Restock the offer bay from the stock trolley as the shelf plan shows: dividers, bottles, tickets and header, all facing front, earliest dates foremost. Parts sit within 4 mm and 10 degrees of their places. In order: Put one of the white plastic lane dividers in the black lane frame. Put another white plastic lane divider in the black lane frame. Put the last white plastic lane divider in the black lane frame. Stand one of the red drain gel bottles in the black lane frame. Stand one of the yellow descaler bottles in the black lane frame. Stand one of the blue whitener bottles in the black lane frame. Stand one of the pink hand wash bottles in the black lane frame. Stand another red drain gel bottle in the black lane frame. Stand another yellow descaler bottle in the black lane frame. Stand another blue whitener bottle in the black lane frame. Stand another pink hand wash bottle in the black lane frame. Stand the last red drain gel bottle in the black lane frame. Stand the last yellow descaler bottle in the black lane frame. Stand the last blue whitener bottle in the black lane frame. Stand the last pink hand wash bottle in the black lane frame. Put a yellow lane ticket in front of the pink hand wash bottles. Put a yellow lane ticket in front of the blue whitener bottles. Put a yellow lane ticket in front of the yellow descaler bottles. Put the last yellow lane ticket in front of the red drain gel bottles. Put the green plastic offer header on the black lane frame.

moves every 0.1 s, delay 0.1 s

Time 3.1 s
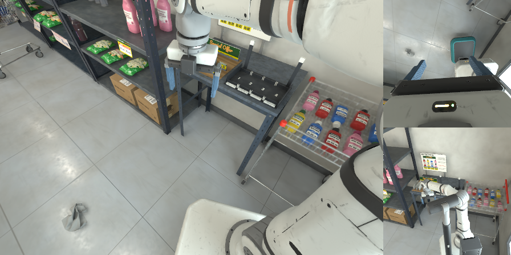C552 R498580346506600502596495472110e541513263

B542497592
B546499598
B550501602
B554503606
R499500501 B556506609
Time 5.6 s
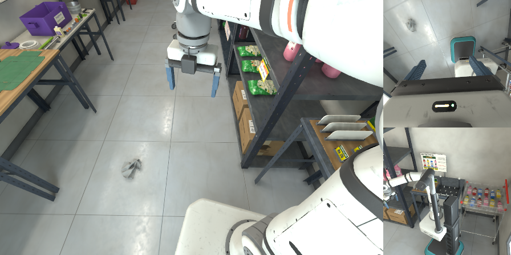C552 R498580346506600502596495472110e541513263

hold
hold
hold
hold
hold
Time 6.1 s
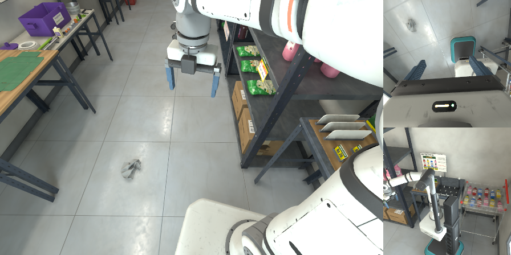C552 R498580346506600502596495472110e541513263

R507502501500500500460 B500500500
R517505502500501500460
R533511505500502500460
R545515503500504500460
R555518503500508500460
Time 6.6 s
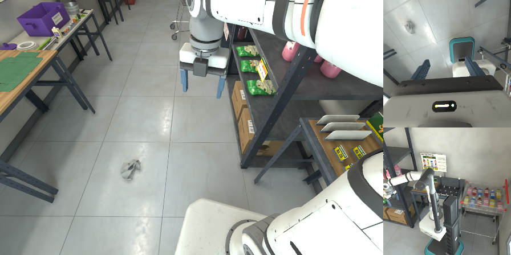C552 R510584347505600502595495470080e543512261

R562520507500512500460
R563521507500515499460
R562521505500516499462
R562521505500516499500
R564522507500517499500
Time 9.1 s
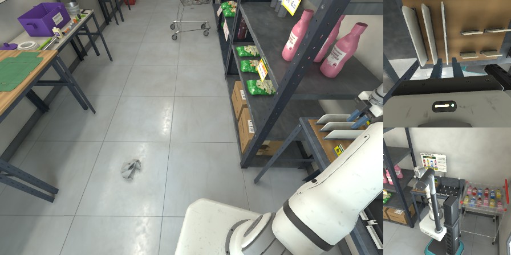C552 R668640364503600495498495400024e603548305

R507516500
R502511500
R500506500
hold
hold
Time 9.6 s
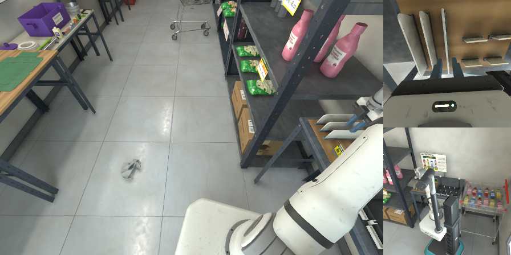C552 R669645364504600495498495400024e605551306

hold
R500505500
R501513500
R502521500
R502524500
R501520500
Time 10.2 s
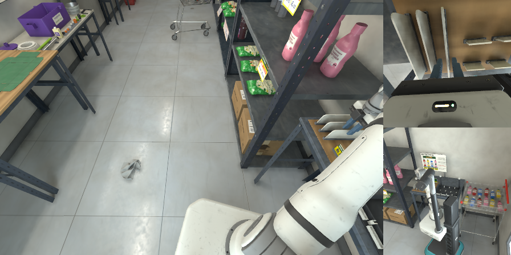C552 R670652364504600495498495400024e607554307

R501513500
R500506500
hold
hold
R500500500500500500476
hold
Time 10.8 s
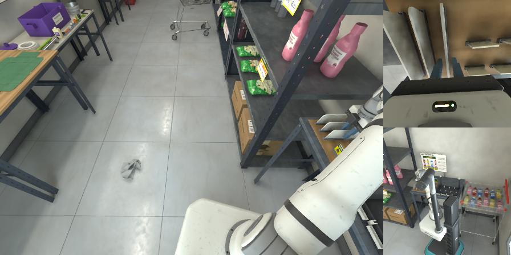C552 R670656364504600495498495400024e608556308

hold
hold
hold
hold
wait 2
R500492499
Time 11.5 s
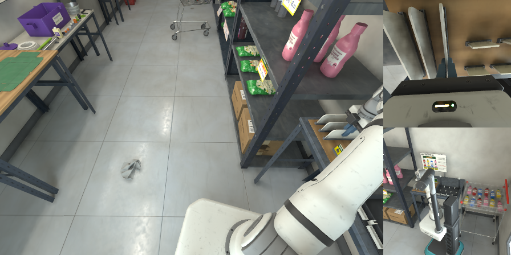C552 R670656364504600495498495400003e608556308

R500483499
R500470497
R500461492
R500458476
R499464457
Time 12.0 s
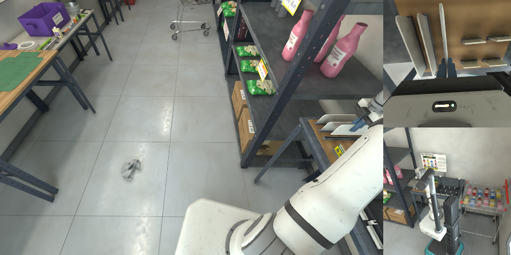C552 R670641360504600495498495400003e604547302

R499479442
R499492436
R499499435
R498499434
R498499434
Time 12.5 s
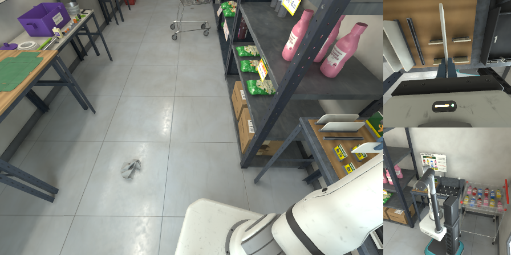C552 R669635324504600495498495400003e599533285

R499499434
R499499435
R499499435
R499499435
R500500434
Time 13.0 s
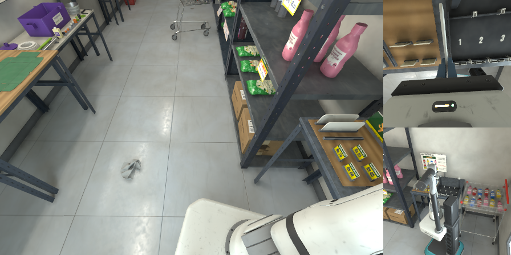C552 R669635294504600495498496400003e595527269

R499500434
R499499434
R499499435
R500500435
R500502436
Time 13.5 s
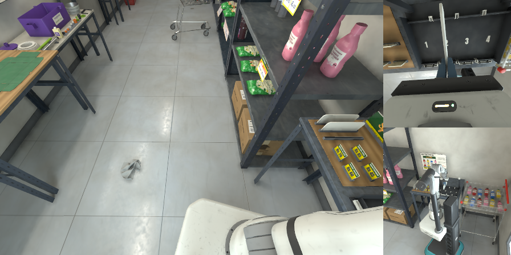C552 R668635259504600495498496400003e593524255

R499505439
R499513450
R500522463
R500526480
R500525492
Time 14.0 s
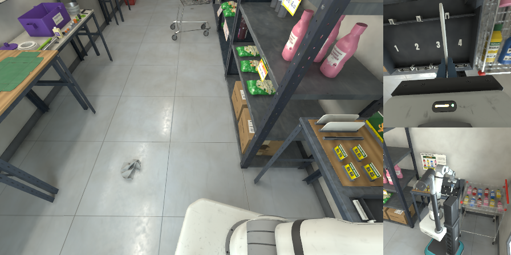C552 R667643237504600495498495400003e597527246

R500519498
R501512500500500500500
R500506500
hold
hold
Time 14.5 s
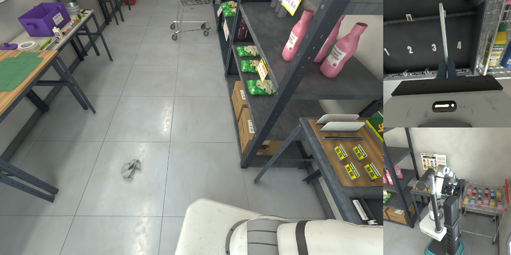C552 R667649236504600495498495400003e600529245

hold
hold
R500500500500500498500
R499500500500500496500
R499501499500500495500
R499503499
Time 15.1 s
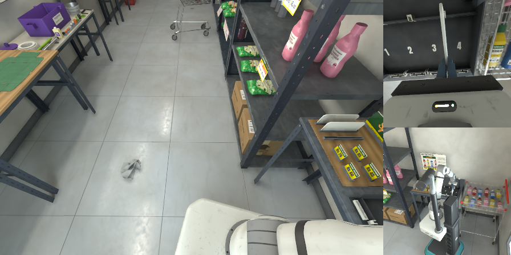C552 R667649236509599495498495400003e599528245

R499505500
R497505500
R497505500
R498505500
R499505500
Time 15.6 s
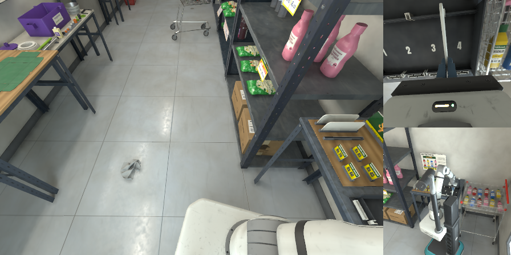C552 R666652236509599495497495400003e599529245

R500505500500499502500
R501505500500500504500
R501506500500500505500
R501505500
R501505500500500501500
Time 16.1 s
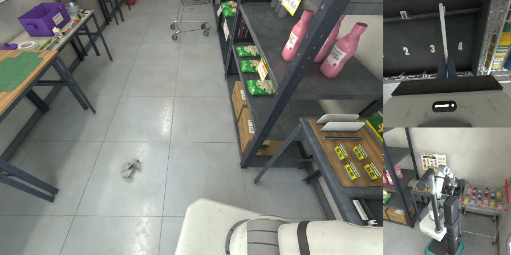C552 R666655236504600495498495400003e603531244

R500505500
hold
hold
R500501500500500500514
R500501500500500500509
hold
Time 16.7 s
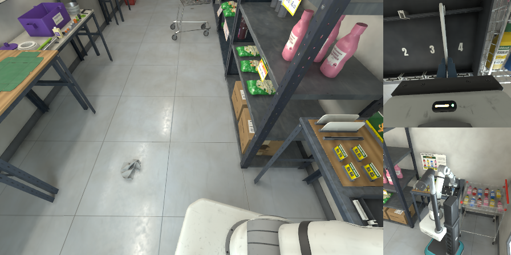C552 R667656236504600495498495400008e604532244

hold
R500500500
hold
hold
R500492500500500500512
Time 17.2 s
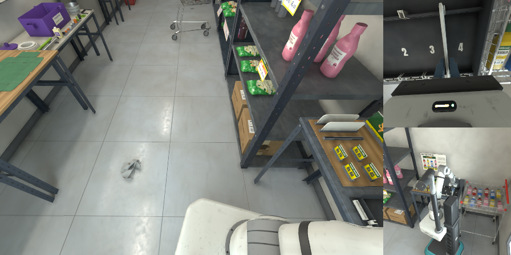C552 R667656236504600495498495400012e604532244

R500483501
R500471505
R500465512
R500470533
R501481553
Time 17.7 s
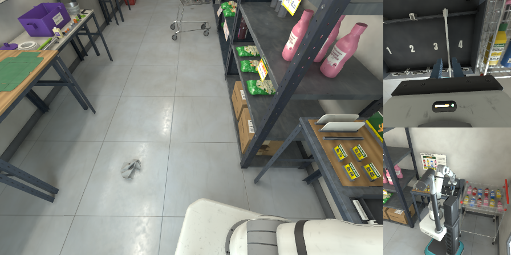C552 R667643242504600495498495400024e597527249

R501492566
R502497568
R501498567
R502498567
R502498567
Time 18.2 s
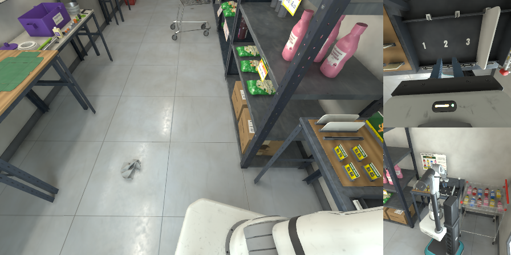C552 R668640276504600494498495400024e596526262

R502499567
R502499568
R501498568
R501498568
R501498567
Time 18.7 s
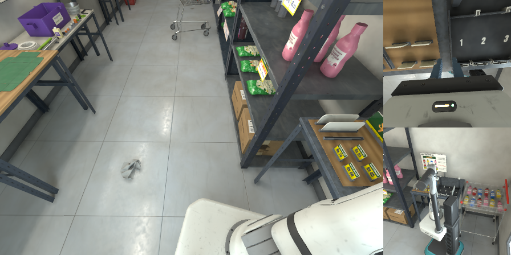C552 R669639312504600494498495400024e598531278

R502499567
R501499567
R501499567
R502499567
R502499567
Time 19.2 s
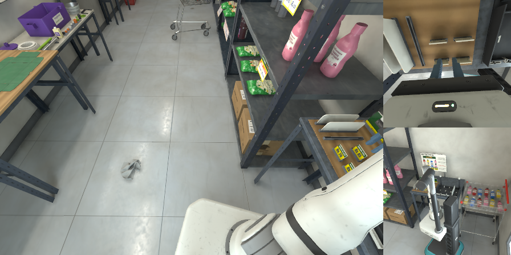C552 R669638343504600495498495400024e602541295

R502500565
R501502557
R501505546
R501511531
R500515518
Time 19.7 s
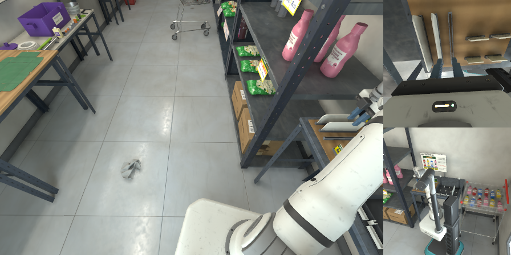C552 R670640373504600495498495400024e606555310

R500514507
R500510502
R500506499
hold
hold
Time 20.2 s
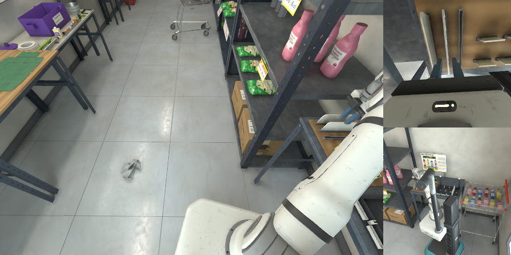C552 R670645375504600495498495400024e607558312

R500499500
R500500500
R500506500
R500512499
R500520499
R500523499
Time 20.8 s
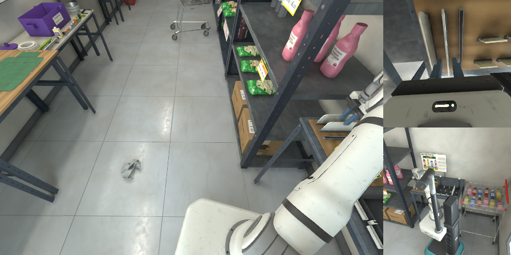C552 R670650375504600495498495400024e608560313

R500520500
R500513500
hold
hold
hold
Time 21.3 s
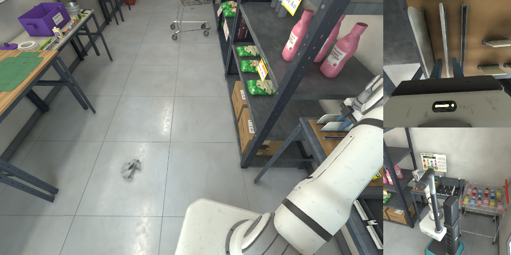C552 R670656375504600495498495400024e609562314

R500500499500500500476
hold
R500500500
hold
hold
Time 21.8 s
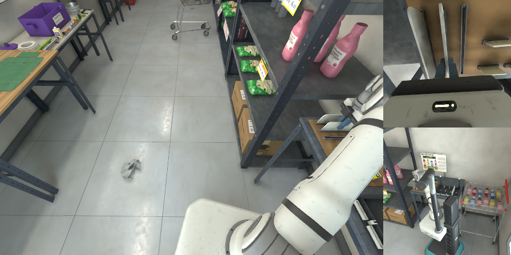C552 R670656375504600495498495400004e609562314

hold
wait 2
R500492500
R500483499
R500468497
R500457491
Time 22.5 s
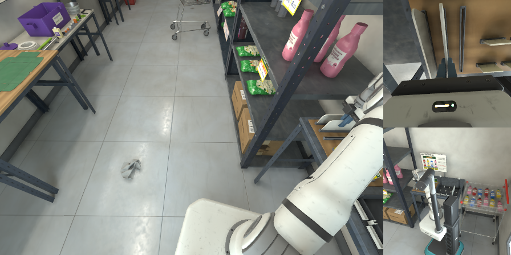C552 R670649374504600495498495400003e607559312

R500457473
R499465454
R499479441
R499492435
R499499433
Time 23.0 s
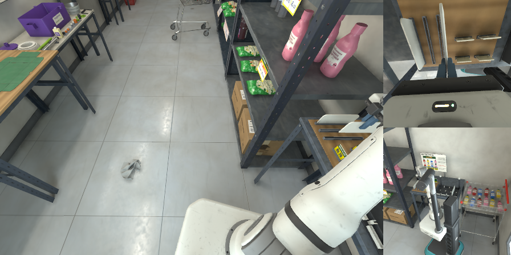C552 R670635351504600496498496400003e602542297

R499499432
R499499432
R499500433
R500500433
R500500433
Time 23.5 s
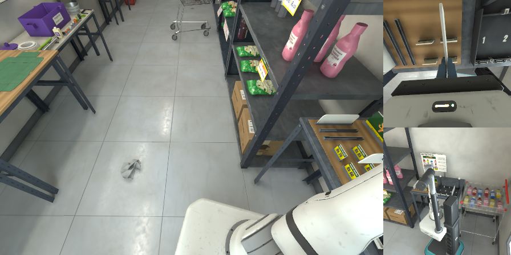C552 R669635316504600496498496400003e597531279

R500500433
R500500433
R499499432
R499499432
R499501433
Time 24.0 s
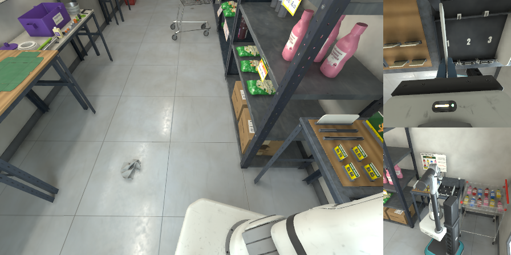C552 R669635281504600496498496400003e594525264

R498504437
R498513448
R500522461
R501527477
R501526490
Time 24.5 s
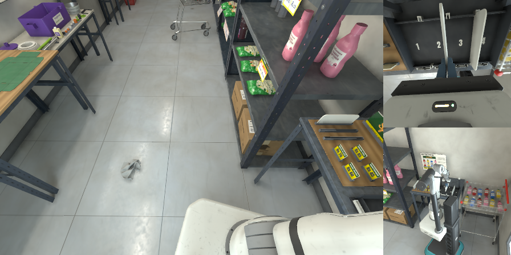C552 R668643257504600496498496400003e597527254

R500519498
R499512500
R500506500
R500502500
hold
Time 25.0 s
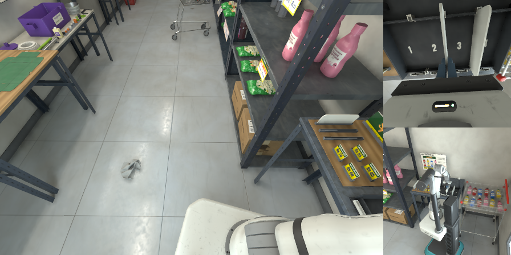C552 R668649256504600495498495400003e600529254

hold
hold
R499500500500500499500
R498500500500500496500
R498501500500500495500
R499503500
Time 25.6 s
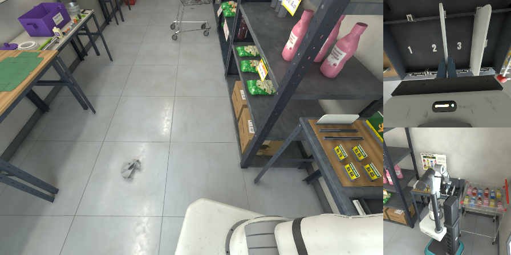C552 R667649256509600495498495400003e599528254

R499504500
R498505500
R497504500
R498505500
R500505500
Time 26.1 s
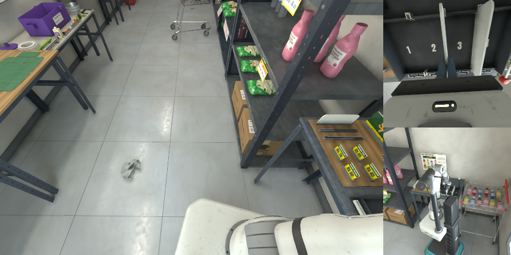C552 R666652256509599495498495400003e599528254

R500505500500500502500
R501505500500500504500
R501506500500500504500
R501506500500500503500
R501505500
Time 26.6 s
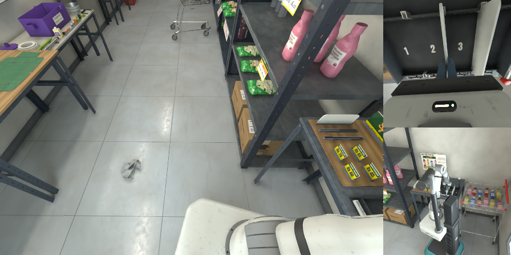C552 R667655256504600495498495400003e603531254

R500505500
hold
hold
hold
R500500500
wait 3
R500500500500500500515
R500500500500500500509
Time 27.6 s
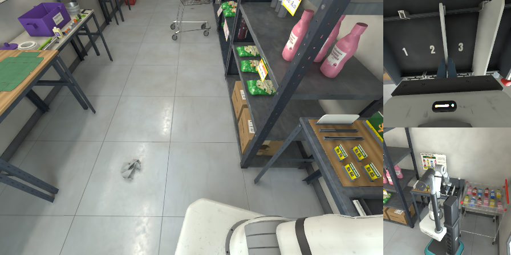C552 R667656256504600495498495400003e604531254

hold
hold
hold
hold
R500493500500500500512
R500486500
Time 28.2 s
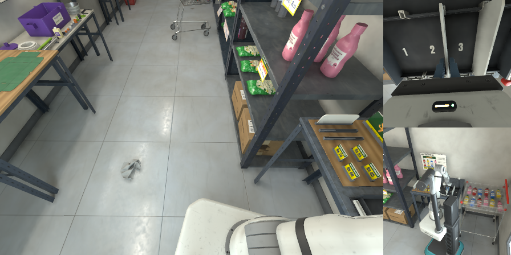C552 R667655256504600495498495400015e603531254

R500474503
R500467509
R501470528
R501480548
R502490560
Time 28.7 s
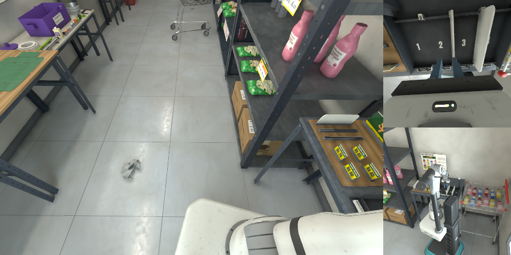C552 R667642267504600495498495400024e596526259

R502495563
R501497564
R501498565
R501498565
R501498564
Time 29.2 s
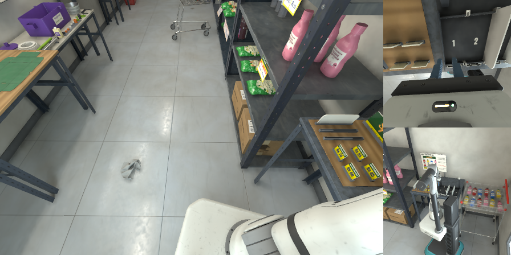C552 R668640300504600494498495400024e597529273

R501498563
R501498563
R501498563
R501498564
R501499565
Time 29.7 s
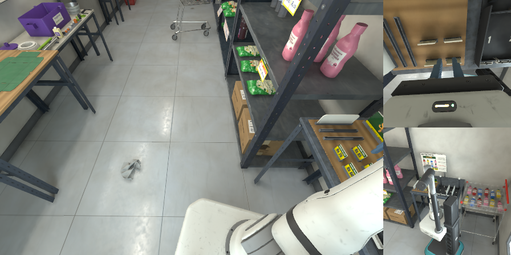C552 R669638334504600494498495400024e601536289

R501499565
R501499564
R501499564
R502499562
R502499559
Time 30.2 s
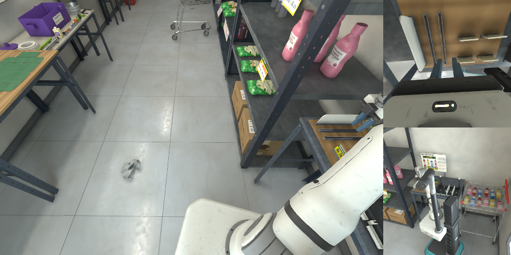C552 R670638367504600494498495400024e605551306

R502501551
R501505542
R501511527
R501515515
R501514506
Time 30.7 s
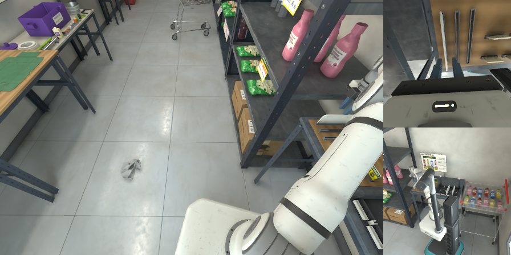C552 R670642386504600495498495400024e607566318

R500511502
R500506500
hold
hold
hold
R500505499
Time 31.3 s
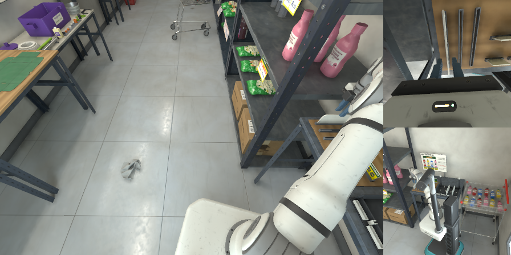C552 R670645386504600495498495400024e608567319

R500512499
R500520499
R500524500
R500521499
R500513500
